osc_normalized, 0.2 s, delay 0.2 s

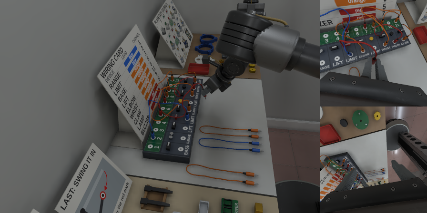R 381 -392 244, 0 42 -91, -100 0 0, 100. L 531 -81 129, 49 -28 -82, -49 -87 0, 12. Base. Camera 469 762 739, 23 -75 -63, -97 -23 -8

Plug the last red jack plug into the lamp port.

[0.000, 0.000, 0.000, 0.000, 0.000, 0.000, -0.82, 0.039, -0.107, -0.007, -0.062, -0.126, 0.002, 0.99, 0.000, 0.000, 0.000]
